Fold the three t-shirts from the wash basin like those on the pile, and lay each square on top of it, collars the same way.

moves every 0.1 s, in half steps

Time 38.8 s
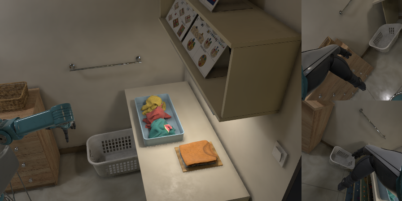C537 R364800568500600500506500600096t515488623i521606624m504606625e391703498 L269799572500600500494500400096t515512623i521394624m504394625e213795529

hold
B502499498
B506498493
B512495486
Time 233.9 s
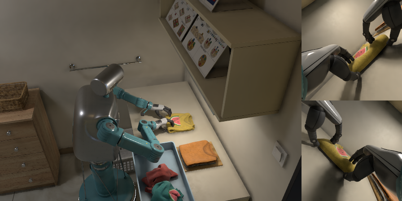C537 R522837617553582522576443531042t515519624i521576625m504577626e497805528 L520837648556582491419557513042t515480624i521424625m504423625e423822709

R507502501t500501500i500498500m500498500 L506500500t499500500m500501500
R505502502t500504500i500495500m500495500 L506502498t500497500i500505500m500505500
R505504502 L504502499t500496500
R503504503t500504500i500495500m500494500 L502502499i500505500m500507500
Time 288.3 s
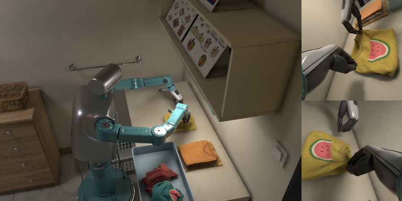C537 R552824617500600501552500585000t516542623i522557625m504555625e503777534 L541824661501600500422501562000t513455624i522449625m504450625e460797702

L512524513489522489500t502507500i500493500m500493500
L511522511488522487500t502505501i500497500m500497500
L508524510487522488500t501510501i500492500m500492500
L508524510489520489500t500513501i500489500m500489500
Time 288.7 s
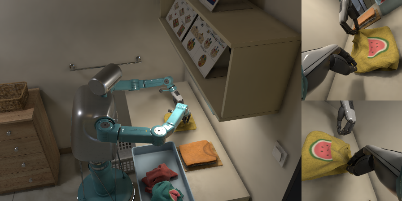C537 R552824617500600501552500585000t516542623i522557625m504555625e503777534 L544829663508599491433512573000t515460624i522445625m504446625e458801702

L507526506493512494500t500516500i500485500m500485500
L506528500
L505528496
L502530495
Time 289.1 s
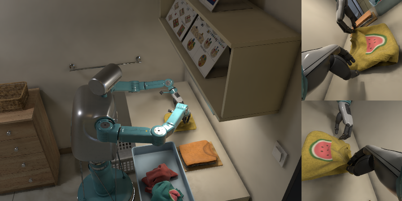C537 R552824617500600500552500585000t516542623i522557625m504555625e503777534 L545835663511598486439518577030t515476624i522430625m504431625e458803700

L501528497
L502526499
L500516500
hold
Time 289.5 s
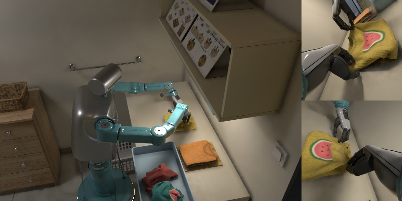C537 R552824617500600500552500585000t516542623i522557625m504555625e503777534 L546840663511598486439518577032t515477624i522430625m504430625e458805699

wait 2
Lt500498500i499501500
Lt501493499i499504499m500502500
Lt500498500i500501500m501500500
Lt500494499i500504499m500502500
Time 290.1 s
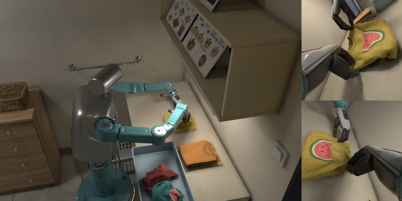C537 R552824617500600501552500585000t516542623i522557625m504555625e503777534 L545840663511598486439518577027t515473624i521432625m504431625e458805699

Lt500501501i500500501
Lt500497500i500502500
Lt500501501i500500501
Lt500499500i500501500
Lt500493499i500505499m500503500
Lt500499500i500501500m500499500
L501500502t500496499i500504499m500501500
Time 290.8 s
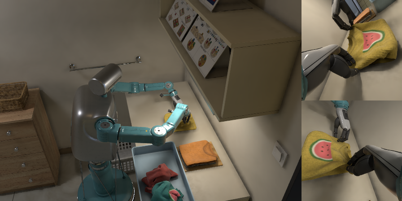C537 R552824617500600501552500585000t516542623i522557625m504555625e503777534 L545840663511598486439518577018t515468624i521436625m504434625e458805699

Lt500501500i500500501m500502500
Lt500498500i500504500m500504500
L498500501m500504501
Li500504500m500504500
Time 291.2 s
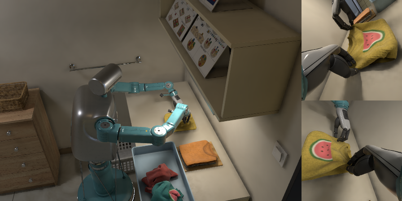C537 R552824617500600501552500585000t516542623i522557625m504555625e503777534 L545840663511598486439518577015t516467624i521438625m504436625e458805699

Lt500501500i500501500m500501500
Lt500494499i500505499m500502499
Lt501488496i500508497m500504498
Lt501486495i500510496
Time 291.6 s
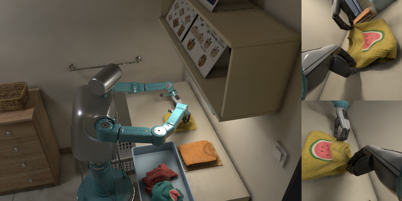C537 R552824617500600501552500585000t516542623i522557625m504555625e503777534 L545840663511598486439518577006t516462623i521444624m504439625e458805699

Lm500504499
Li499504499
Lt501496499
Lt501495499
Li500505499m500501500
Lt501494498i500505498
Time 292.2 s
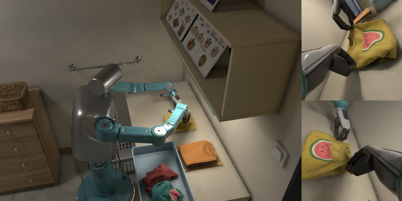C537 R552824617500600501552500585000t516542623i522557625m504555625e503777534 L545840663511598486439518577000t515456621i521447624m504444624e458805699

Lt501494498i500506498m500502500
hold
hold
Lt501493498i500506498
Lm500501500
hold
Li499507498
Lt501493497m500501499
Li499508497
Lm500501500
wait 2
L498488501
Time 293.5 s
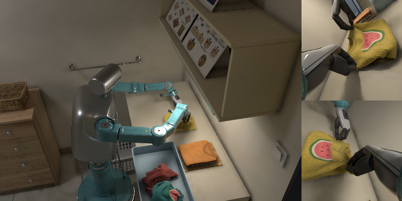C537 R552824617500600501552500585000t516542623i522557625m504555625e503777534 L545840663511598486439518577000t515456621i521447624m504446624e458805699

L497474499
L497468497
L497470497t502492497
L494470496503494503500
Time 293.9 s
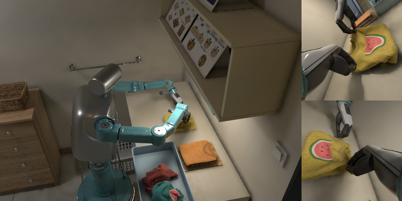C537 R552824617500600501552500585000t516542623i522557625m504555625e503777534 L544834663511599486438517577000t515456622i521447624m504446624e458803700

L501508502500500500500t500503503i500502501m500502502
L503520501
Lt500501502m500503501
Lt501498500i500504499m500501500
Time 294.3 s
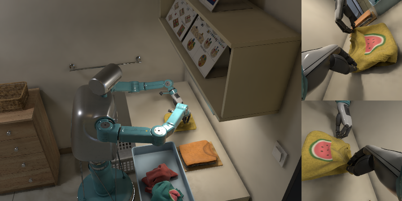C537 R552824617500600500552500585000t516542623i522557625m504555625e503777534 L545836663511598486439518577000t514459624i521448626m504449625e458804700

Lt502490497i500508497m500503498
Lt502485494i499512495m501505497
L501500502500498500500t502485494
L500498500501488502500t502491496i499507497m500501499
L502496499504478505500t501499499i499501499m500498500
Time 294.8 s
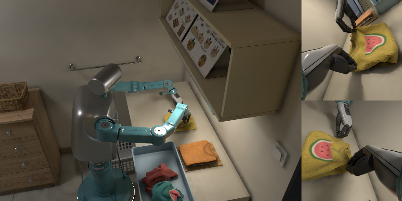C537 R552824617500600501552500585000t516542623i522557625m504555625e503777534 L545835663511599487436517575000t514456624i521449625m505450624e457804701

L502494499504474505500t501510501i500490501m500490501
L502494499506472504500t501505501i500496500m500495501
L500494500507470506500t501509501i500492500m500492501
L501494497505470507500t500503500i500498499m500498500
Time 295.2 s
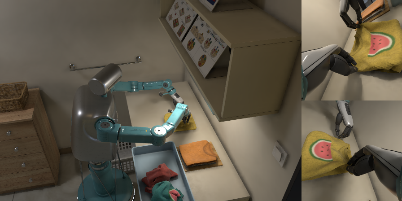C537 R552824617500600501552500585000t516542623i522557625m504555625e503777534 L545834663509599493422511561005t515463624i521443626m504443625e456804702

L501494497504472505500t500508500i500493500m500493500
L502496499504472505500t500502500i500498500m500498500
L500498500504468505500t500507500i500493500m500493500
L501500497502466506500t500502500i500498500m500498500
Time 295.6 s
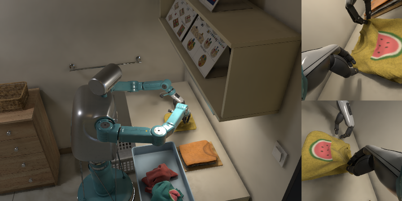C537 R552824617500600500552500585000t516542623i522557625m504555625e503777534 L545833663506600497411507546015t515468624i521438625m504438625e456804702

L500502496502464506500t500508500i500493500m500493500
L501504497503464507500t500502500i500498500m500498500
L502508499502464506500t500507500i500493500m500493500
L502510499502466506500t500508500i500492500m500492500
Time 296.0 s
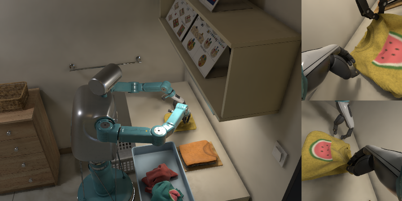C537 R552824617500600500552500585000t516542623i522557625m504555625e503777534 L545834663502600500402502518027t515474624i521432625m504432625e458805699

L499516498501478504500
L500520500
L500524500
L500524500
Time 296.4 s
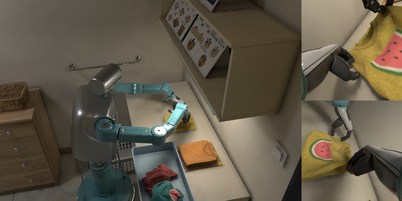C537 R552824617500600500552500585000t516542623i522557625m504555625e503777534 L545837663500600501400500508041t515481624i521425625m504425625e458806698

L499516498
hold
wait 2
L501502502
L501504502
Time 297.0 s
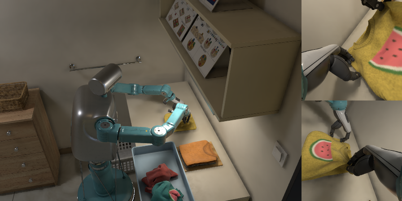C537 R552824617500600501552500585000t516542623i522557625m504555625e503777534 L545840663500600501400500509041t515481624i521425625m504425625e457807698

L500506500
L500506500
L500506500t500498500
L500506500t501491499i500505500m500502500
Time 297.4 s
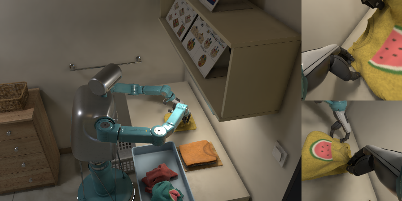C537 R552824617500600501552500585000t516542623i522557625m504555625e503777534 L545841663501600500400501509041t515481624i521425625m504425625e457808697

Lt501484497i499509499m500505499
L498506501t501481496i499512498m500506499
L498506501t501487497m500505499
Lt500497500i500504499
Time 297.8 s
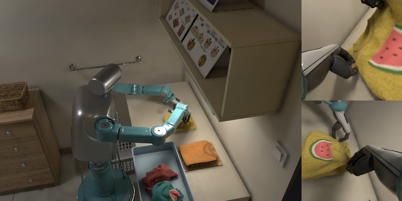C537 R552824617500600501552500585000t516542623i522557625m504555625e503777534 L545841663501600500400501509015t516463621i521435624m504431624e457808697

L500504500t500503501m500502500
L500506500t499505502i500499501m500501501
Lt499505502
Lt500504502i500498502
Lt500503501
L498508501i501499501
Li501498500
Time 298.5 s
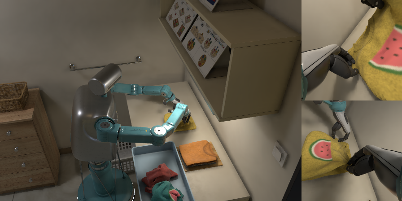C537 R552824617500600501552500585000t516542623i522557625m504555625e503777534 L545841663501600500400501508020t515470624i521435625m504433625e457808697

Lt500503500i500497500
L500506500t500505501i500496501m500498501
L500506500t500506501i500496501
Li500495501
Li500494501m500498500
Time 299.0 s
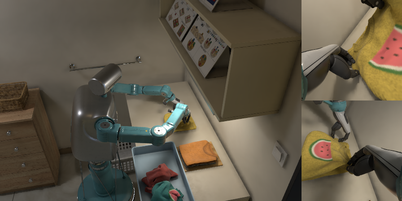C537 R552824617500600501552500585000t516542623i522557625m504555625e503777534 L545841663501600500400501508027t515475625i521434625m504432625e457808697

Lt500501500
Li501494501
Lt500496499i500498501m500501500
Lt501489498i500503500m500503500
Lt501483496i500508499m500505499
Lt501483495i500510497m500506498
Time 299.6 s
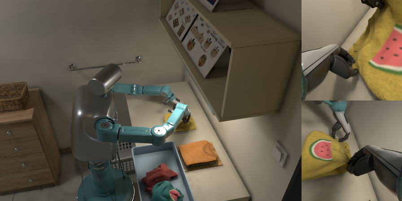C537 R552824617500600501552500585000t516542623i522557625m504555625e503777534 L545841663501600500400501509021t516469624i521434625m504432625e457808697

Lt501487496i500509497m500505498
Li500507498m500504499
L498506501
Lt500495499m500503500
Li499506499m500503500
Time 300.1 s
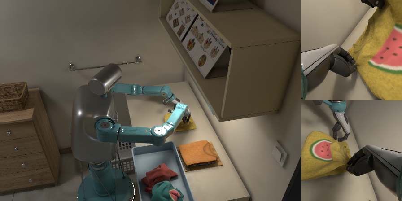C537 R552824617500600501552500585000t516542623i522557625m504555625e503777534 L545842663501600500400501508003t517457620i521441623m504438623e457808697

Lt500494498
L498508501t500494498i500507499m500503500
Lt500493498i500507498
Li500508498m500503500
L498508501t500492497m500502499
Lt500491497i499509498
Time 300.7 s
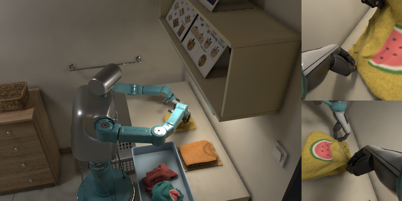C537 R552824617500600501552500585000t516542623i522557625m504555625e503777534 L545841663501600500400501508000t516457622i521442624m504444623e457808697

Lm500502499
L498508501i500509497m500501500
Lt501490496m500502500
L498508501t501489496i500510496
Li499509497
L498506501
Li499510497
Lm500501500
L498508501
Li500511496
Lt501488495
hold
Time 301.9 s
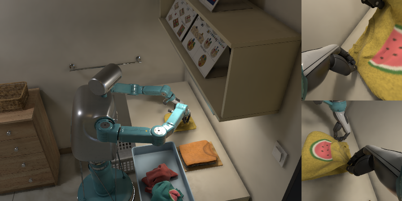C537 R552824617500600501552500585000t516542623i522557625m504555625e503777534 L545841663501600500400501508000t517457622i521442625m504446623e457808697

L500500500500500500500
L498492501
L496484500501500502500
L496476500
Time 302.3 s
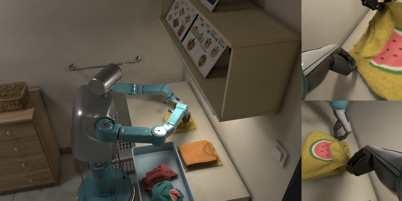C537 R552824617500600501552500585000t516542623i522557625m504555625e503777534 L545839663500600501400500508000t517456622i522443625m504447623e457807698

L497472497
L495472498498506501500
L492472497499514503500
L488470498499516503500
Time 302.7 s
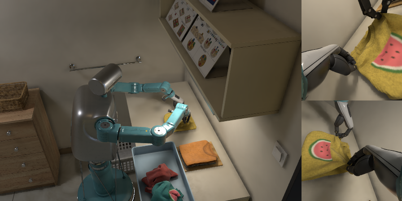C537 R552824617500600501552500585000t516542623i522557625m504555625e503777534 L543833662500600500401500514000t517456622i522443625m504447623e458805699

L488472498501516502500
L493482499500510500500
L497494499
hold
hold
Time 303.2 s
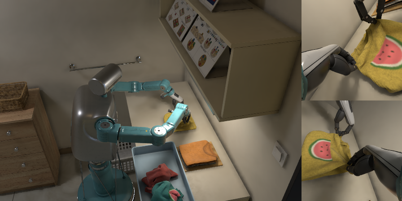C537 R552824617500600501552500585000t516542623i522557625m504555625e503777534 L542830662499600500402499520000t517456622i522443625m504447623e458804700

hold
hold
R486484497500504500500 L487484499500506500500
R470470495500508500500 L473466498500512500500
R462462492500510500500 L468456496500514500500
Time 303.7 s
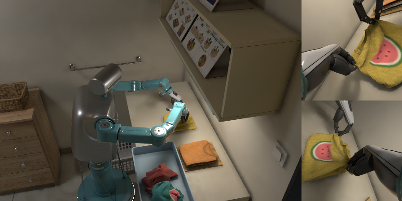C537 R548820616500600501555500583000t516542623i522557625m504555625e503775532 L538826662500600500403500525000t517456622i522443625m504447623e457803702

R463464493500510500500 L468460491500512500500
R464466491498510501500 L470462490500512500500
R459466490498510501500 L467462492500514500500
R455468490500508500500 L460466492501512502500
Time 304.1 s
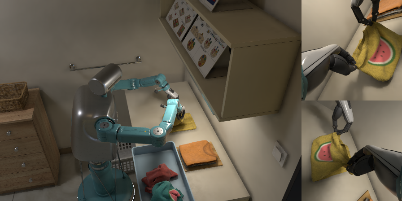C537 R540813615500600500561500579000t516542623i522557625m504555625e502771527 L532818660500600500406500534000t516456622i522443625m504447623e455800705

R451474490500506500500 L456472492501510502500
R448478489500506500500e495480478 L453476491498510501500
R444478488498506501500 L451478490498510501500
R444480488499506503500 L449480490501510502500
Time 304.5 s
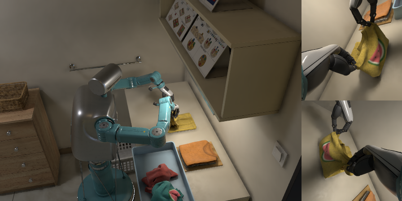C537 R530808612501600500564500577000t516542623i522557625m504555625e501767522 L523813658500600500408500540000t516456622i522443625m504447623e452799709

R448484489501506502500m500496498 L454482493501508502500
R467492494 L473490496
L488498498498502501500
R500500500
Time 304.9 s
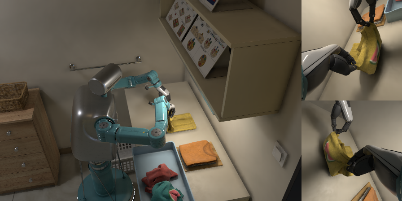C537 R523806611500600500566500575000t516542623i522557625m504555625e501766520 L516811657500600500410500543000t516456622i522443625m504447623e450799711

hold
hold
B496500500
B485500500
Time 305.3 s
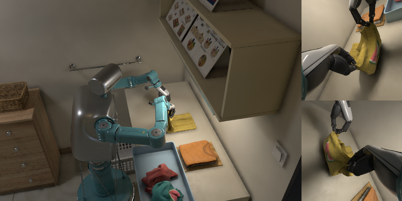C537 R523806611500600500566500575000t516542623i522557625m504555625e500766520 L516811657499600500410500544000t516456622i522443625m504447623e449799711

B470500500
B461500500
L496496500 B462500500
B474500500
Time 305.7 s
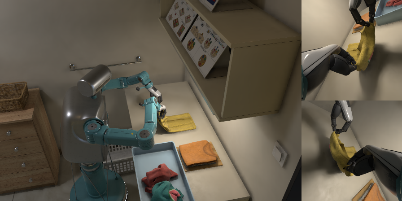C537 R506806608500600500566500575000t516542623i522557625m504555625e486766517 L499810654500600500410500544000t516456622i522442625m504447623e435799708

hold
hold
hold
hold
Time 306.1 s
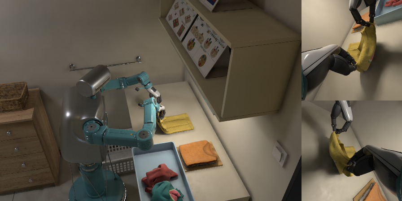C537 R506807608500600500566500575000t516542623i522557625m504555625e484766517 L499811654499600500410500543000t516456622i522442625m504447623e432799708

hold
hold
hold
hold
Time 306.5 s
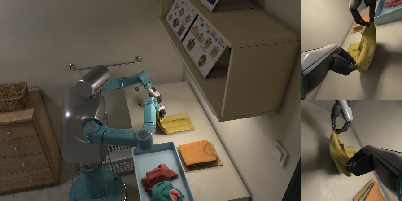C537 R506806608500600500566500575000t516542623i522557625m504555625e484766517 L499811654500600500410500544000t516456622i522442625m504447623e433799708

hold
R480516497505500496500 L485514500498504494500
R459532495510500492500 L471530497493508488500
R451540492511500489500 L462536496492510486500
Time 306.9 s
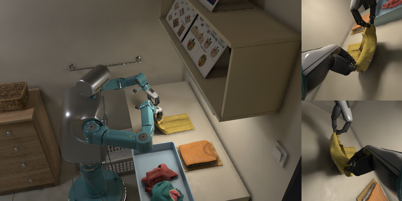C537 R502810608503600504566495575000t516542623i522557625m504555625e483769514 L497814654504600498411504546000t516456622i522442625m504447623e428801710

R453538491511500489500 L462534496492510486500
R455540490511500489500 L464536495492510486500
R455538490511500491500 L464536495492508486500
R459536490510500492500 L469532497496506489500
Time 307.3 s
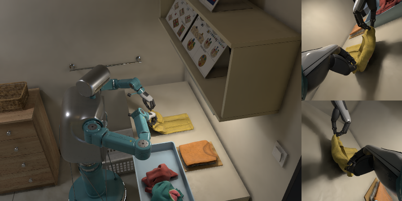C537 R491818606511599513565483574000t516542623i522556625m504555624e481776509 L488822653515598491416517551000t516455622i522442625m504447623e414806715

R468534491507500495500 L473528498496504491500
R475534493507500495500 L480528497495504493500
R481532495505500496500e492526490 L482530499496504495500
R481534495505500496500 L484530498496502495500
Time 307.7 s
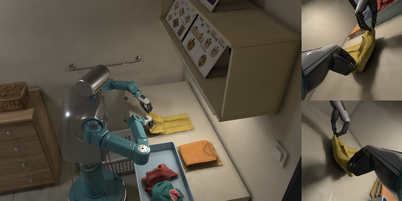C537 R487825604515597517565477573000t516542623i522556625m504555624e479783506 L484828652519597488418523553000t516455622i522442625m504447623e405807717

R481534495505500496500 L484528498495502493500
R481536495507500495500 L482528499495504493500
R483534494506500493500 L482528499495504493500
R481536495506500493500 L482530499496502495500
